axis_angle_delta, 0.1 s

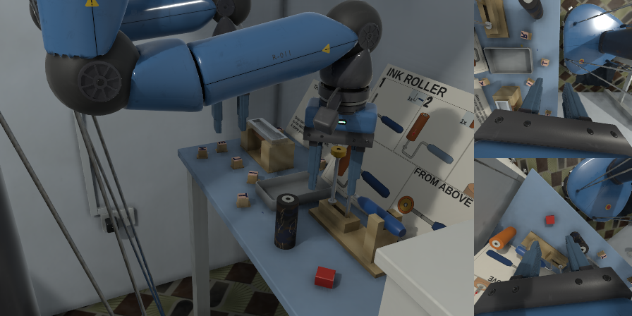R 371 -252 192, 0 0 -100, -72 69 0, 46. L 337 13 193, 0 0 -100, -96 28 0, 38. Base. Camera -36 -684 526, 43 78 -46, 88 -48 1

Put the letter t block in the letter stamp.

right position: -0.1 -0.1 0.0
left position: -0.1 -0.1 0.0; rotation: 0.42 -0.91 0.02 0.1
base: 1.6 1.4 -3.5
